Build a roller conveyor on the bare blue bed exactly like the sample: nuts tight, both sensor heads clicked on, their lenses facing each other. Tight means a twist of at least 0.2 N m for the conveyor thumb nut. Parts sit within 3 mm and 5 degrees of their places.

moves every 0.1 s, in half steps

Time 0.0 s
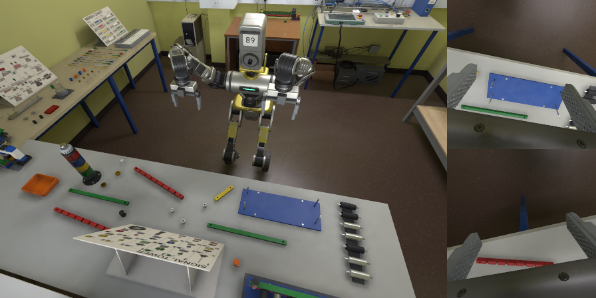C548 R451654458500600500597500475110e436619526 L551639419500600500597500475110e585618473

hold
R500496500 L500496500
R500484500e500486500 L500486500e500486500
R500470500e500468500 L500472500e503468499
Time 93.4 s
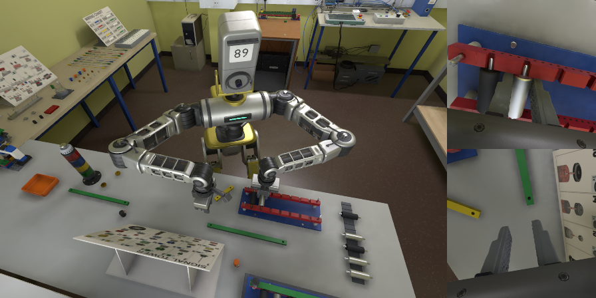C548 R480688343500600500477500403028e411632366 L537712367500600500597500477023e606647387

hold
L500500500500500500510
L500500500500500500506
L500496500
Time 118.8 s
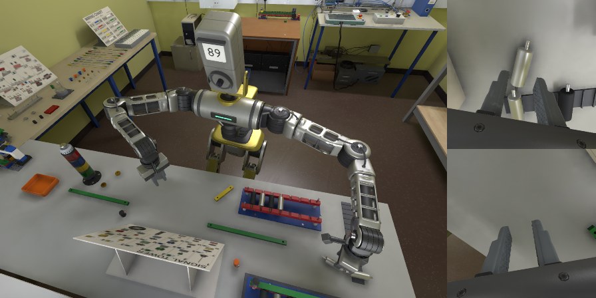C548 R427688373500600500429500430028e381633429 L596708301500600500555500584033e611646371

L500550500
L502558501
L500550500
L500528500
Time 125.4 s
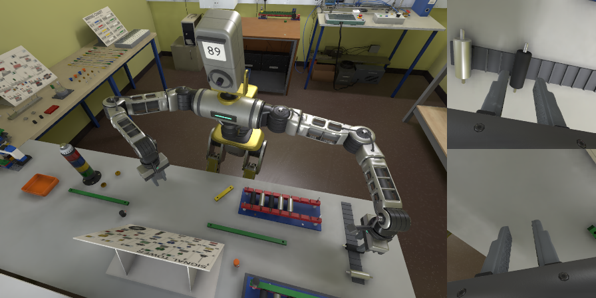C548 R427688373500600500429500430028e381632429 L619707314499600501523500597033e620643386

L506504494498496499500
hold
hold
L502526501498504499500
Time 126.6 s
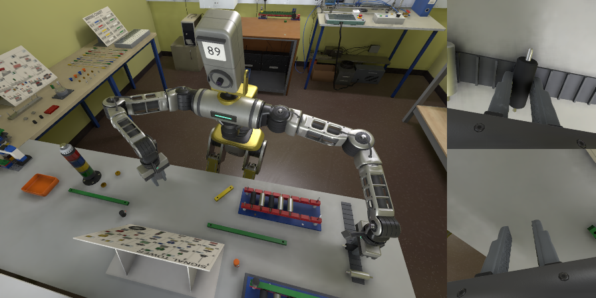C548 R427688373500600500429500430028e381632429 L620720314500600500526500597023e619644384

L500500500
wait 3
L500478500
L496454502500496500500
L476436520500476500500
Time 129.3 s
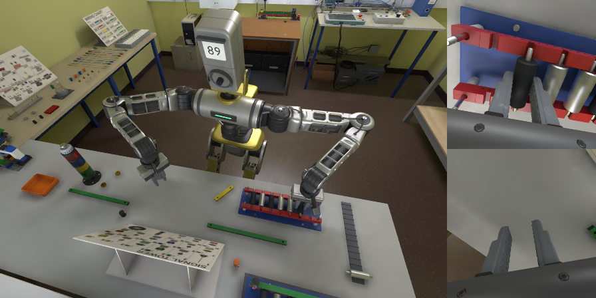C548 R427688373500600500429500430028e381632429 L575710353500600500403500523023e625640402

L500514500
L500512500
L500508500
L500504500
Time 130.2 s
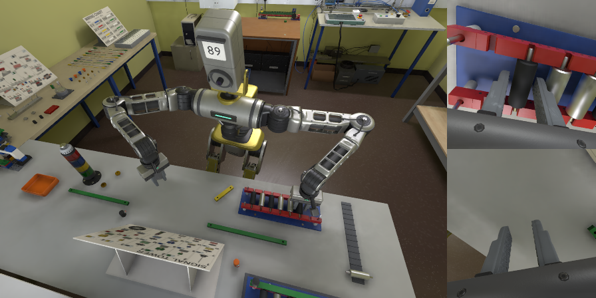C548 R427688373500600500429500430028e381632429 L575712353500600500403500523029e625640402

L500476500
L504454493500494500500
L523440465500474500500
L543436433500452500504
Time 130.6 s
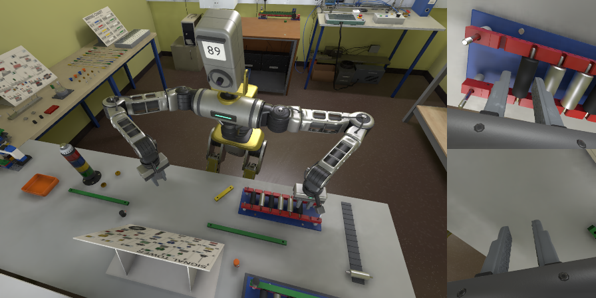C548 R427688373500600500429500430028e381632429 L577703350500600500401500514029e626640403

L557458410500434500500
L564486398500424500500
L569510394500422500500
L570522393500422500500
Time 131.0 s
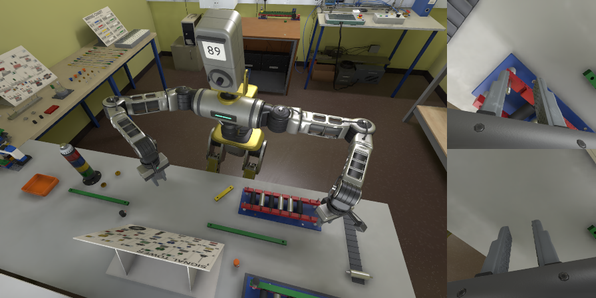C548 R427688373500600500429500430028e381632429 L589698331499600500405500467033e623641393

L571526391499420497500
L570526393499422497500
Re500502500 L563524403498428499500e457508425
L557524413498436499500e453504427
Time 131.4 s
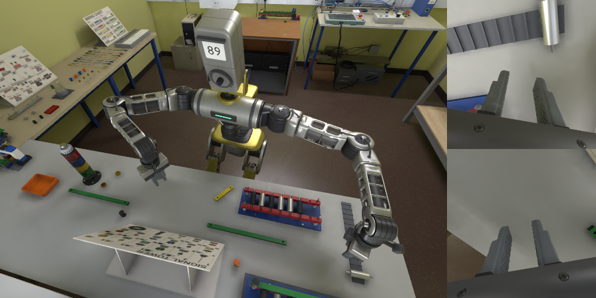C548 R427688373500600500429500430028e381632429 L606704306499600501446500416033e615643377

L548518424498446496500e447502428
L539514439498456496500e447510440
L526510462499472497500e459508456
L512508484499488497500
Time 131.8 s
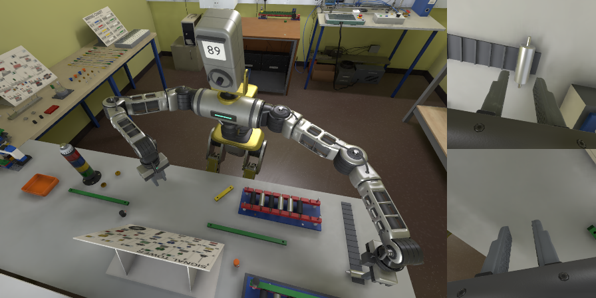C548 R427688373500600500429500430028e381632429 L614707293499600501476501403033e604645363

hold
hold
hold
L502528501500498500500
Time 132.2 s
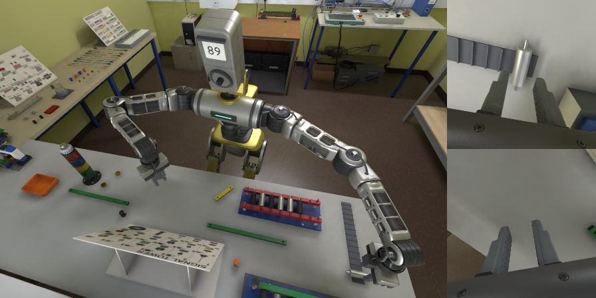C548 R427688373500600500429500430028e381632429 L614707292500600500477500403033e603645363

L501552503500496500500
L502558501
L502550501500498500500
L500530500
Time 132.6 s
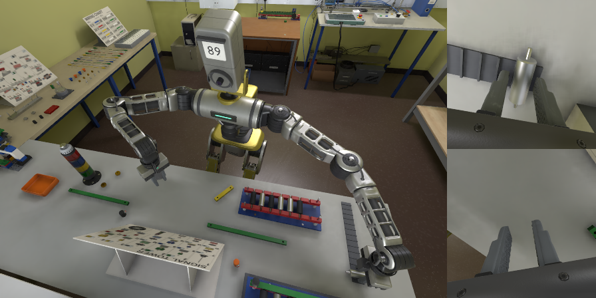C548 R427688373500600500429500430028e381632429 L615719292500600500479500402033e602649362

hold
hold
L502498501500500500467
hold
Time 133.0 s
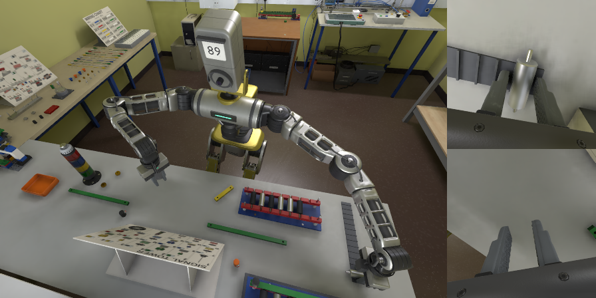C548 R427688373500600500429500430028e381632429 L615720292500600500480500402033e601650362

L500500500
hold
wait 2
L500476500
L497452505500504500500
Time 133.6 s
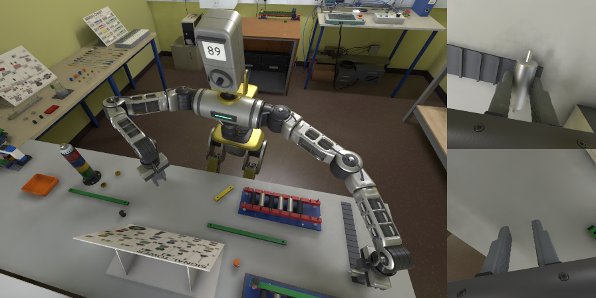C548 R427688373500600500429500430028e381632429 L615716292500600500479500402023e602649362

L486442527500520500500
L475442548500538500500
L467448566500552500500
L458458582502566501500
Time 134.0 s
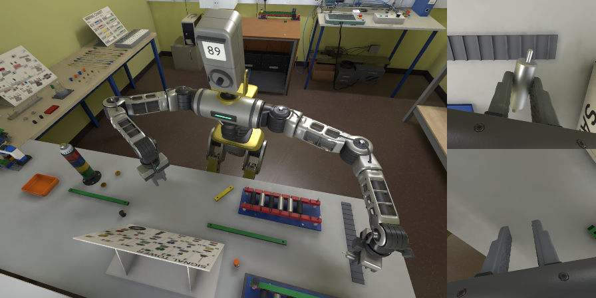C548 R427688373500600500429500430028e381632429 L610705302501600499455500411023e613643374

L449466596502576501500
L446468605502582501500
L444470611502586501500
L442476612502588501500
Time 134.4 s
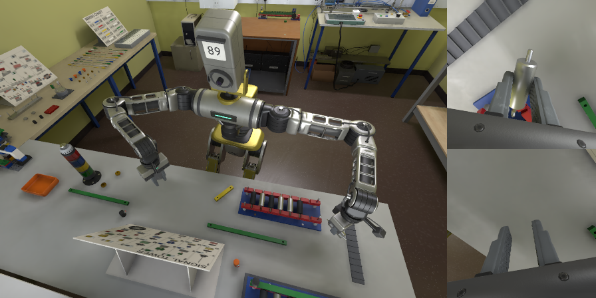C548 R427688373500600500429500430028e381632429 L597697327501600499408500461023e623642392

L442486612502588501500e522500572
L445508607503586502500e516502563
L451530592503574502500e511502551
L469544559502546501500
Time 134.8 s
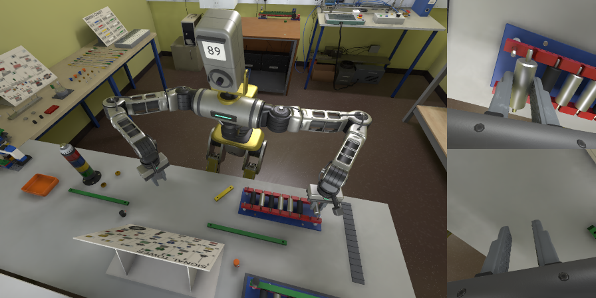C548 R427688373500600500429500430028e381632429 L586699347500600499401500514023e626642407

L486546527502520501500
L497528510502508501500
hold
L500500500
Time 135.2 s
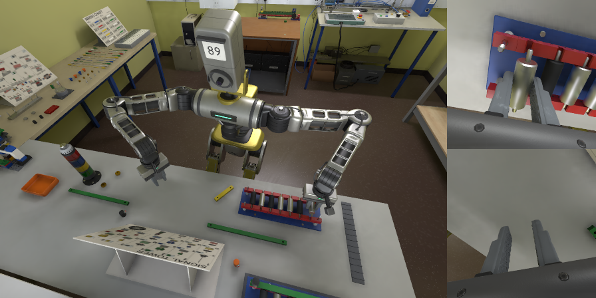C548 R427688373500600500429500430028e381632429 L585705351500600500403500523023e627641409

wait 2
L500502500
L500510500
L499518502
L500520500
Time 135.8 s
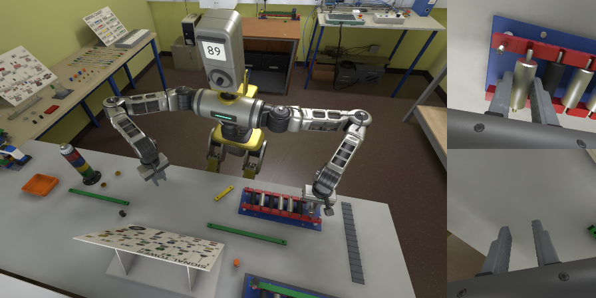C548 R427688373500600500429500430028e381632429 L585708351500600500403500523023e626641408

L500518500
L500516500
L500514500
L500512500
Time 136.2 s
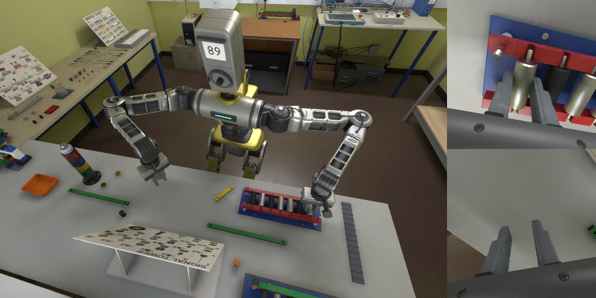C548 R427688373500600500429500430028e381632429 L585711351500600500403500523023e626641407

L500508500
hold
hold
L500500500500498500510
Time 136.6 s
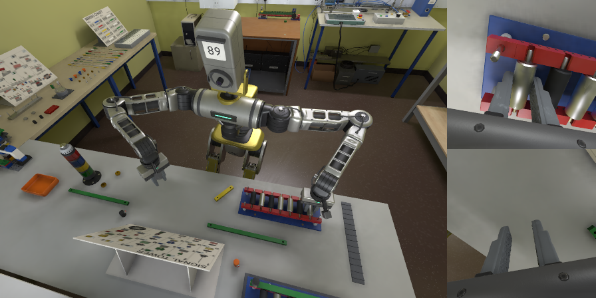C548 R427688373500600500429500430028e381632429 L585712351500600500403500523023e626641407

L500500500500498500506
L500498500
L500480500501502498500
L492460498500506500500
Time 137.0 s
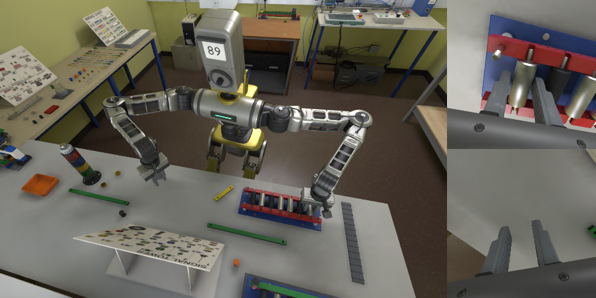C548 R427688373500600500429500430028e381632429 L585711351500600500403500523029e626641407

L463450484500526500500
L429450471500550500507
L404466461500568500500
L391482455500576500500
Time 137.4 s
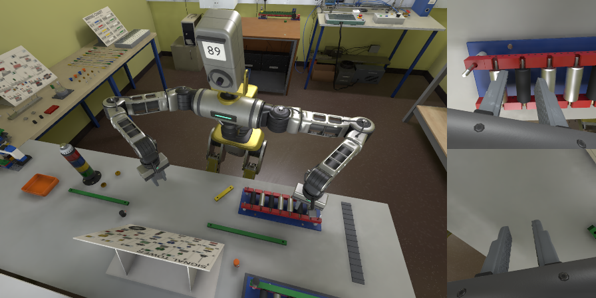C548 R427688373500600500429500430028e381632429 L571701345500600500416500554036e623642394

L387488455502578501500
L387490455500580500500e436502386
L387490455499580502500e427496397
L389488456499578502500e417494405
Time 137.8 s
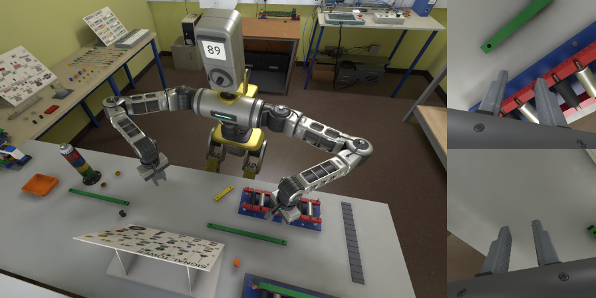C548 R427688373500600500429500430028e381632429 L545698335500600500463500593036e609642369

L390490457500576500500e414498415
L397490458500572500500e410496432
L421490469499556502500
L447494480499538502500
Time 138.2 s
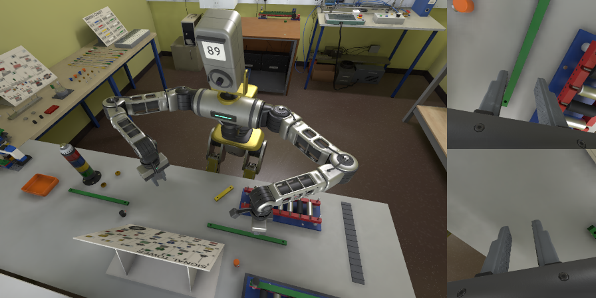C548 R427688373500600500429500430028e381632429 L524696326501600501515499599036e590641353

L474498489499520502500
hold
hold
hold
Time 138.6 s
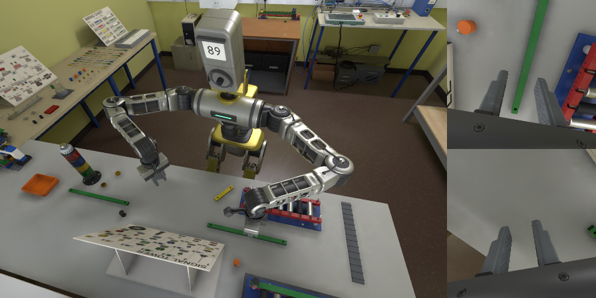C548 R427688373500600500429500430028e381632429 L520696325500600500524500597036e587641351

L494516506
L484536511
L474556517
L467568520
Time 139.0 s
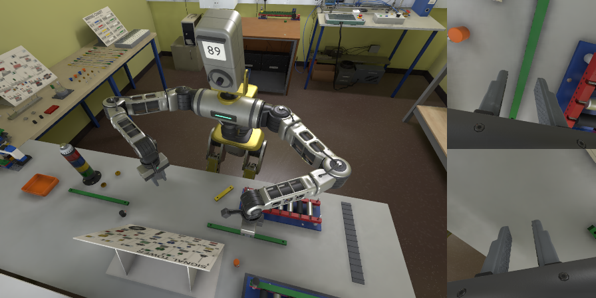C548 R427688373500600500429500430028e381632429 L517703327500600500523500597036e585644350

L469572521
L475570518
L487558511
L495542504
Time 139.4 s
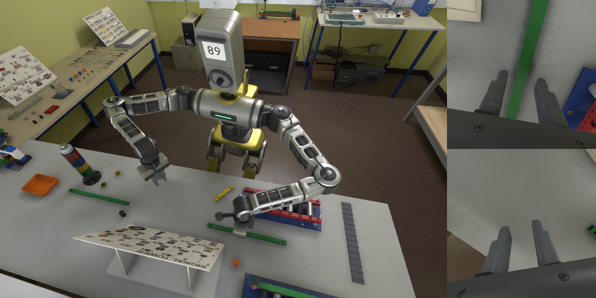C548 R427688373500600500429500430028e381632429 L512718331500600500523500597036e580651349

L500520500
L500504500
L500500500
L500500500500500500464
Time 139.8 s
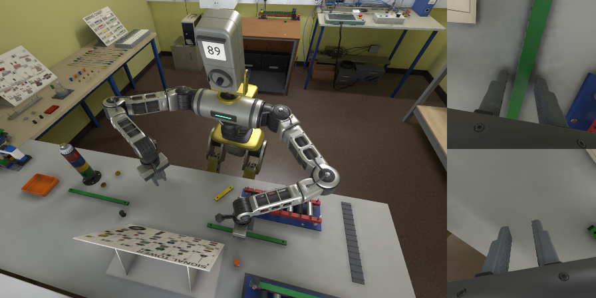C548 R427688373500600500429500430028e381632429 L511721331500600500523500597036e580652349

hold
hold
hold
hold
hold
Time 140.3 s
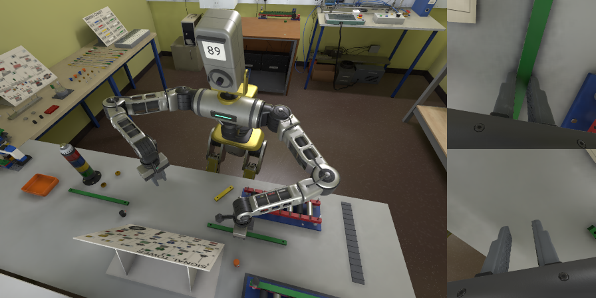C548 R427688373500600500429500430028e381632429 L512721331500600500523500597015e580652349

L500476500
L505450503
L528430515
L558424528
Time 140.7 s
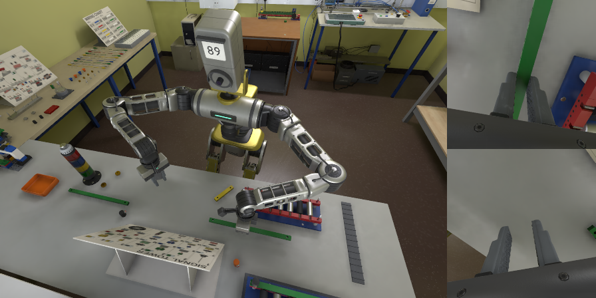C548 R427688373500600500429500430028e381632429 L516709333500600500524500597015e584648350

L586434540e589464547
L604452551
L610460555
L604464551
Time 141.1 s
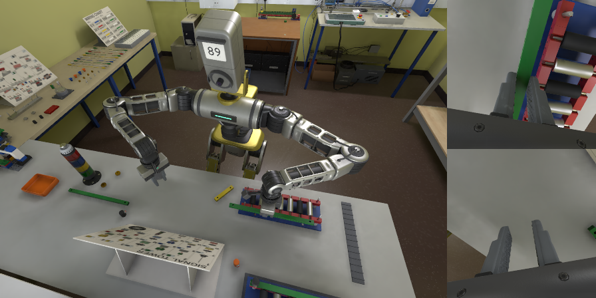C548 R427688373500600500429500430028e381633429 L538698344499600500523501597015e605643364

L582476542501498498500
L555488529
L528496515
hold
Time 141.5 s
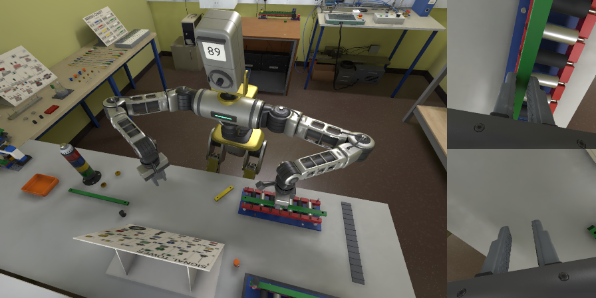C548 R427688373500600500428500430028e381633429 L548696349500600500523500597015e615642377

hold
hold
L501508498
L501516498
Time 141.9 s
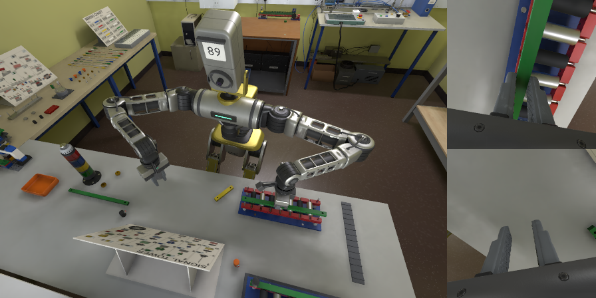C548 R427688373500600500429500430028e381633429 L548697349500600500523500597015e615642377

hold
L500502500
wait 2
L500500500
L498502499
L498506499
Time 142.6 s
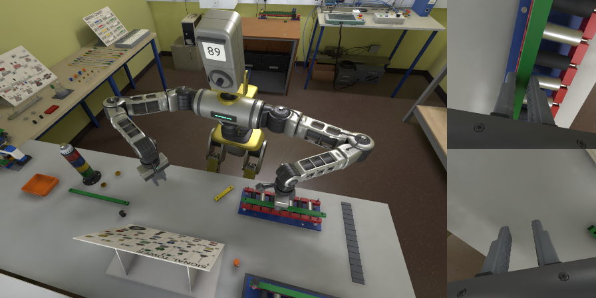C548 R427688373500600500429500430028e381633429 L548698349500600500523500597015e615643377

L500508500
L500510500
L499508502
L499504502
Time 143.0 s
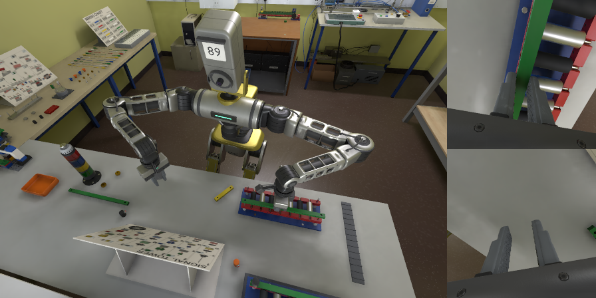C548 R427688373500600500429500430028e381633429 L548700349500600500523500597015e615643376

hold
hold
hold
L500502500
L502508501
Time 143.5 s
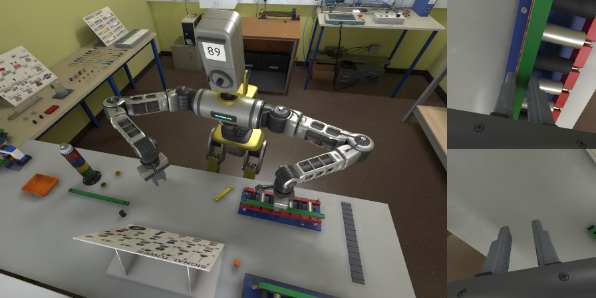C548 R427688373500600500429500430028e381633429 L548701349500600500523500597015e615643376

L502510501
L500510500
L500510500
L500510500
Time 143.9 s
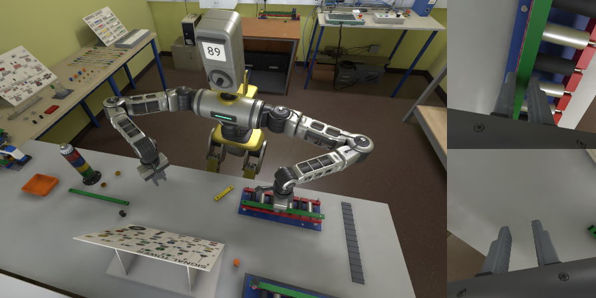C548 R427688373500600500429500430028e381633429 L548703349501600500523500597016e615643376

L500506500
hold
hold
L500488500501500505500
L500478500502500508500
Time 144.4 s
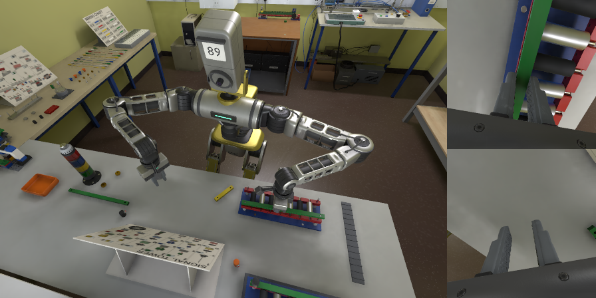C548 R427688373500600500429500430028e381633429 L548703349499600500523500597015e615643377

L500482500
hold
hold
L500498500
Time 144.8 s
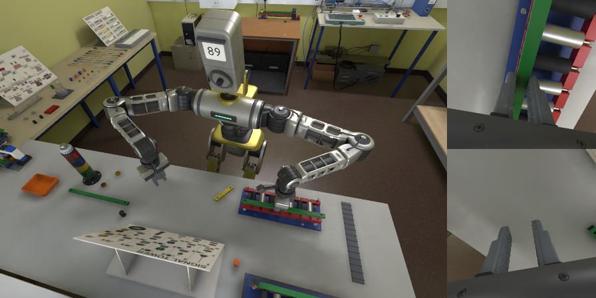C548 R427688373500600500429500430028e381633429 L548701349497600501523500597015e616643378

hold
L500502500
L500504500500502500500
hold
hold
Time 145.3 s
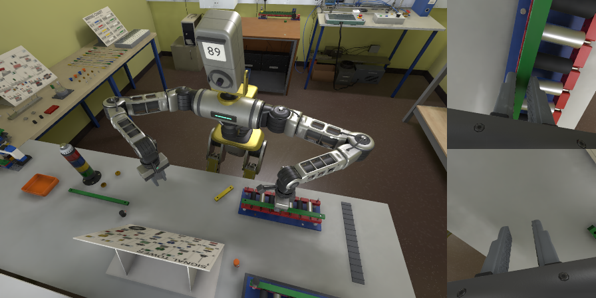C548 R427688373500600500429500430028e381633429 L548701349497600501523500597015e616643378

L500500500
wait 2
L500502500
L500504500
L500508500
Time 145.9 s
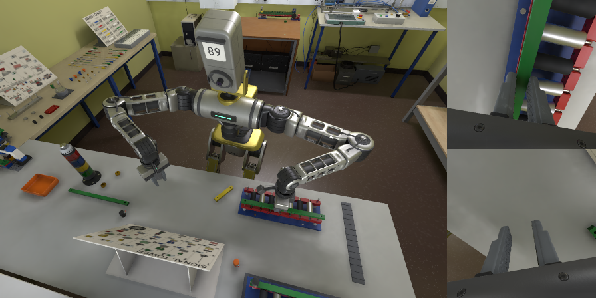C548 R427688373500600500429500430028e381633429 L548702349497600501523500597015e616643378

L500510500
L498510499
L500506500
hold
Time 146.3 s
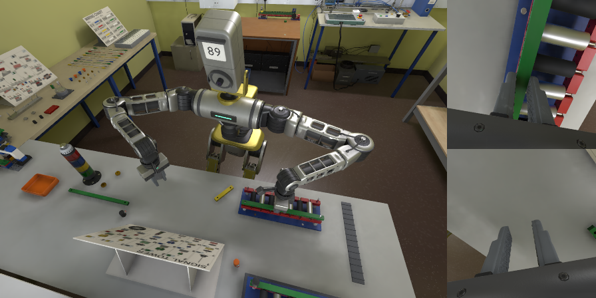C548 R427688373500600500429500430028e381633429 L548704349497600501523500597015e616644378

hold
L500508500
L500518500
L500518500
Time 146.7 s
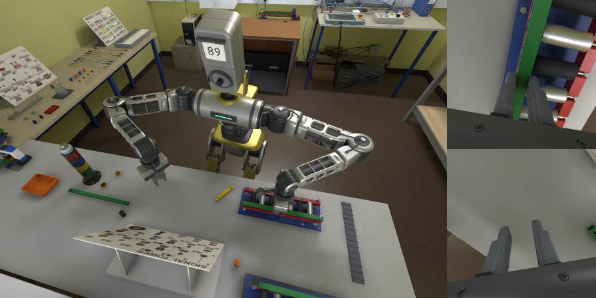C548 R427688373500600500429500430028e381633429 L548707349497600501523500597015e616644378

L500514500
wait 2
L500500500
hold
L500500500500500500510
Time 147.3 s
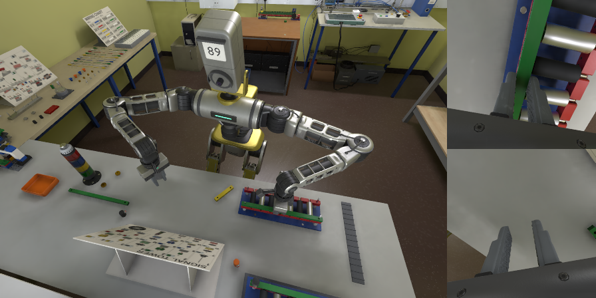C548 R427688373500600500429500430028e381633429 L548708349497600501523500597015e615644378

L500500500500500500509
hold
hold
R496500500 L500498500
R477500500500496500500 L498482499
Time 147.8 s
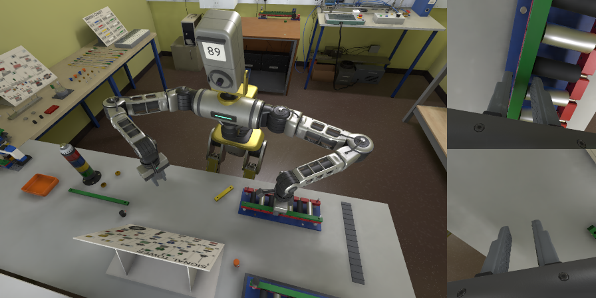C548 R426688373500600500429500430028e381633429 L548708349497600501523500597024e615644378

R451502501500490500508 L497460498
R416504500500484500500 L493434496499500497500
R388506500500478500500 L489418496499500495500e490482482
R374506499500476500500 L489430496e485482482
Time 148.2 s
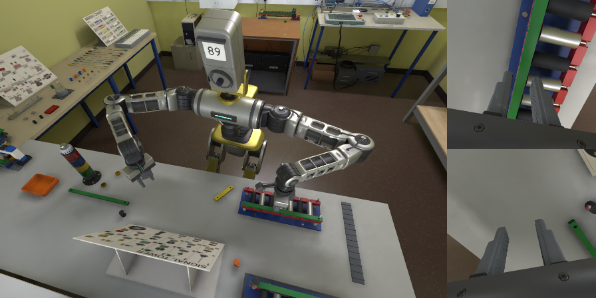C548 R409689373500600500437500422036e378635438 L547695348498600500523500597024e614642376

R372506500500476500500 L491452495499500497500e488488486
R372506500500474500500 L496476495e492496490
R372506500499474502500 Le496500495
R372506500501474503500
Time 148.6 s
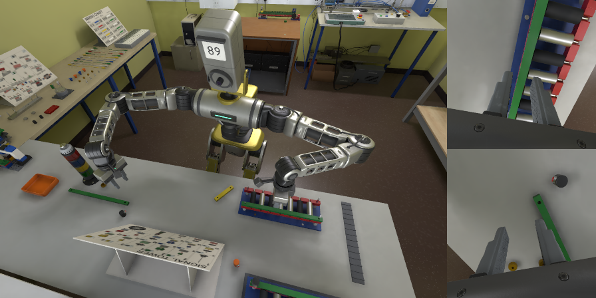C548 R380690373501600500453500412036e376637445 L546688347500600500523501597024e613640374

R370506499501474503500
R373506498499476502500
R382504499499476502500
R408504498499480502500
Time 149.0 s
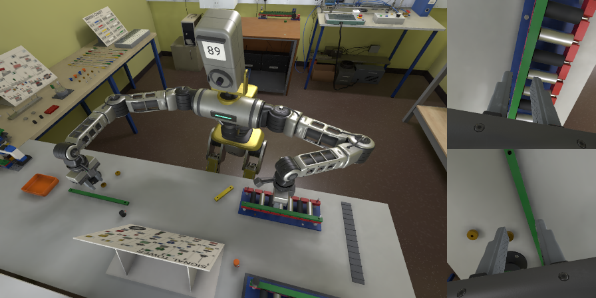C548 R355691373501600500468500405036e377638441 L546688347500600500523500597024e613640374

R438502498499486502500
R470500496
R491500495
R499500497
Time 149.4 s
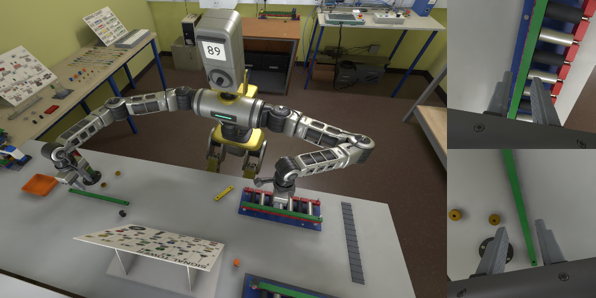C548 R344692373500600500476500403036e378638437 L546688347500600500523500597024e613640374

hold
R500502500
R503518499
R507540500
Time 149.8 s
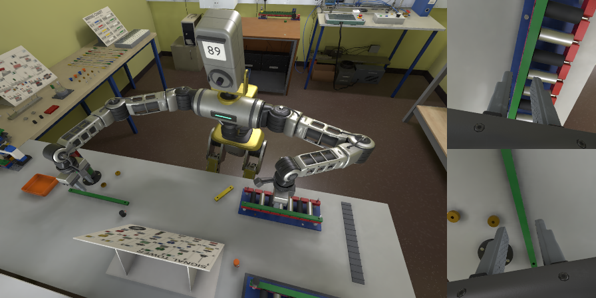C548 R344695373500600500476500403036e378639437 L546688347500600500523500597024e613640374

R509566501
R509582501e498526499
R509586501e500526496
R509580501e501528494
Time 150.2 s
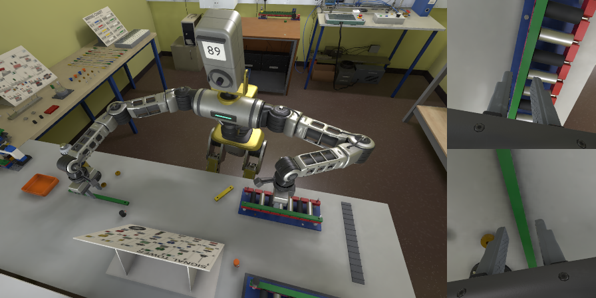C548 R346712373500600500476500403036e378644437 L546688347500600500523500597024e613640374

R506564501e501524494
R502544501
R500520500
R500506500
